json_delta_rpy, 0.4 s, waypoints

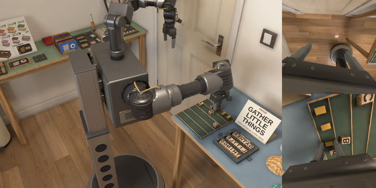R 603 -84 22, 0 0 -100, -98 -19 0, 31. L 524 427 225, 0 0 -100, 0 -100 0, 110. Base. Camera -189 -1001 1070, 25 73 -63, 93 -36 -4

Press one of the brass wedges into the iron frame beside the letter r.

{"right": {"position": {"x": 0.4, "y": 0.1, "z": 0.8}, "grip": 0.00}, "left": {"position": {"x": -0.1, "y": -0.3, "z": 0.2}}}
